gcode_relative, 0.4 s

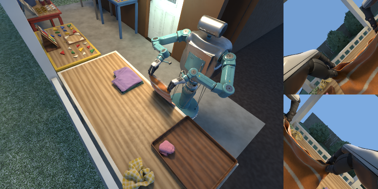R 601 -107 1084, 47 7 -88, 87 14 48, 0, tips 14 39 125, 22 50 126, 3 50 126. L 599 124 1086, 48 -6 -88, -87 13 -48, 0, tips 19 -39 126, 26 -51 126, 4 -47 126. Base. Camera 1275 599 1970, -40 -49 -77, -80 60 4

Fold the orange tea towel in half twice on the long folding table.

T1 G91 G1 X35.0 Y-0.4 Z-30.7 A0.4 B-3.1 C-0.1 S0.0
T2 G91 G1 X35.2 Y0.9 Z-30.7 A-0.8 B-3.0 C0.0 S0.0
